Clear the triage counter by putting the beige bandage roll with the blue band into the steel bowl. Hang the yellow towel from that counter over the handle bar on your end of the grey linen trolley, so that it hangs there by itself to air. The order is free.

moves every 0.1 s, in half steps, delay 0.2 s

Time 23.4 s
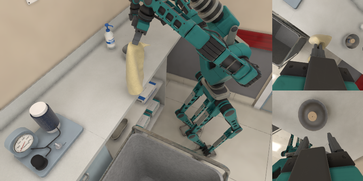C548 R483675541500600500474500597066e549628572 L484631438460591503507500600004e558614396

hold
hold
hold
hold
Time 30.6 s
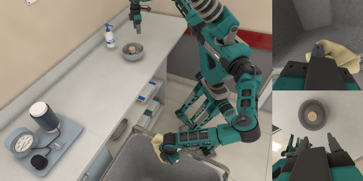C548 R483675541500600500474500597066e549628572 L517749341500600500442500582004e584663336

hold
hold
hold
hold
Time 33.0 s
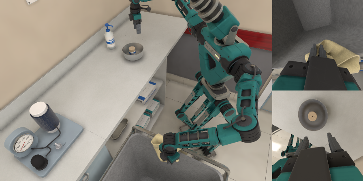C548 R483675541500600500474500597066e549628572 L517749341500600500443500582016e584663336

hold
hold
hold
hold
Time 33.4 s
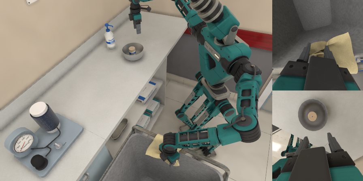C548 R483675541500600500474500597066e549628572 L517749341500600500442500581050e584663336

L500490498
L498474496
L496452494
L494432492
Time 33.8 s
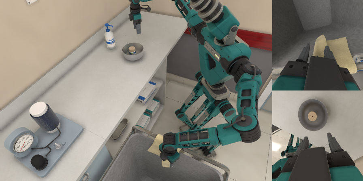C548 R483675541500600500474500597066e549628572 L517748341500600500442500581050e584663336

L496414492
L500404498
L502402506e516464500
L506402510e512462502
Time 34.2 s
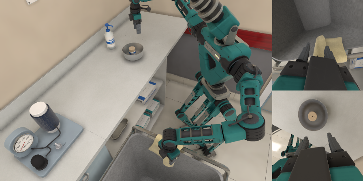C548 R483675541500600500474500597066e549628572 L516734339499600500442499581050e587658335

L510404518500500498500
L517406528
L519414534
L521426536
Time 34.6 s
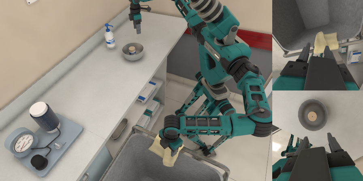C548 R483675541500600500474500597066e549628572 L518709342500600500442500581050e592649335

L519444532
L513464524
L506482514
L502494506
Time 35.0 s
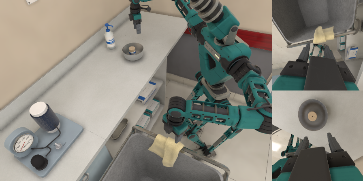C548 R483675541500600500474500597066e549628572 L522695349500600500442500581050e594646335

hold
hold
hold
hold
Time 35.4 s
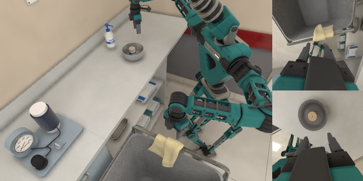C548 R483675541500600500474500596066e549628572 L523693351500600500442500581050e594645336

hold
hold
hold
hold
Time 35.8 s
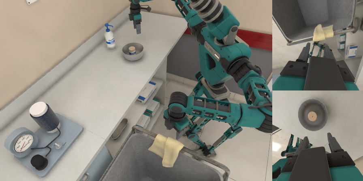C548 R483675541500600500474500596066e549628572 L523693351500600500442500581050e594645336

hold
hold
hold
hold
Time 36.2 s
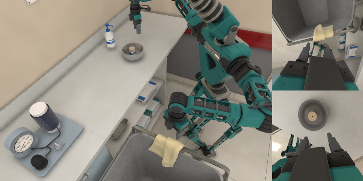C548 R483675541500600500474500596066e549628572 L523693351500600500442500581050e594645336

done
